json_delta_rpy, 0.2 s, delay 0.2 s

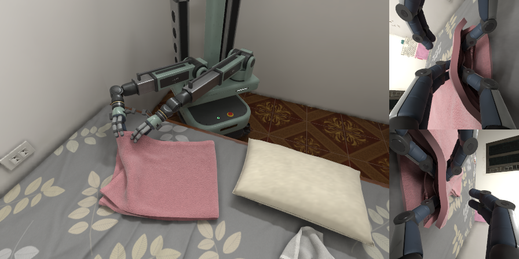R 393 -682 96, 93 -12 -35, 33 -15 93, 54, tips 0 -36 145, 12 35 146, -12 35 147. L 415 -628 79, 32 -89 -32, -45 15 -88, 3, tips 0 14 147, 12 -6 147, -12 -7 147. Camera 1068 -612 775, -63 28 -73, 39 92 1

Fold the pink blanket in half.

{"right": {"position": {"x": 0.3, "y": 0.4, "z": -1.0}, "rotation": {"roll": -0.6, "pitch": -0.2, "yaw": 0.5}, "grip": 0.38, "thumb": {"thumb_x": 0.0, "thumb_y": 5.0, "thumb_z": 0.0}, "index": {"index_x": 0.0, "index_y": -5.4, "index_z": 0.2}, "middle": {"middle_x": 0.0, "middle_y": -5.1, "middle_z": 0.0}}, "left": {"position": {"x": -0.7, "y": 0.8, "z": -0.2}, "rotation": {"roll": 0.7, "pitch": -2.0, "yaw": -1.0}, "grip": 0.00}}
